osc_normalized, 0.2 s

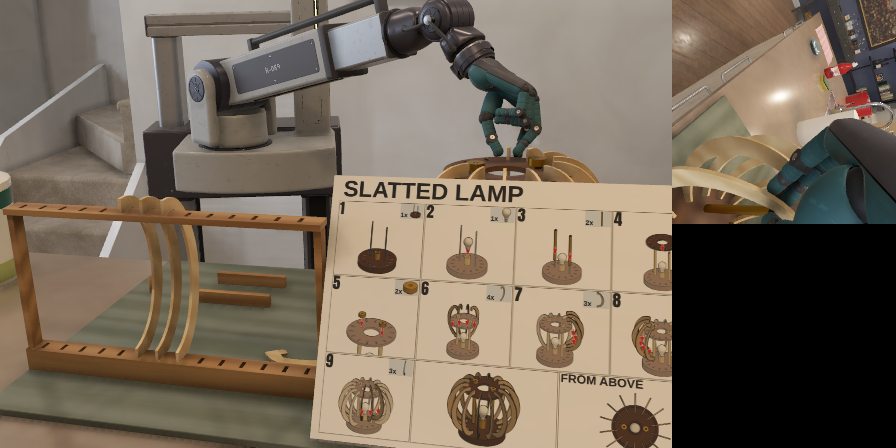R 569 479 1164, 43 -14 -89, 30 96 -1, 14, tips 15 33 122, 24 62 123, 7 62 123, -8 31 78, -18 32 70. Base. Camera 1697 202 1412, -95 1 -30, 2 100 -3

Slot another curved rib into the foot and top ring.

[-0.005, 0.004, 0.045, 0.000, 0.000, 0.000, 0.70, 0.000, 0.000, 0.000, 0.000, 0.000, 0.000, 0.000, 0.000, 0.000, 0.000, 0.000, 0.000, 0.000, 0.000, 0.000, 0.000, 0.000, 0.000]
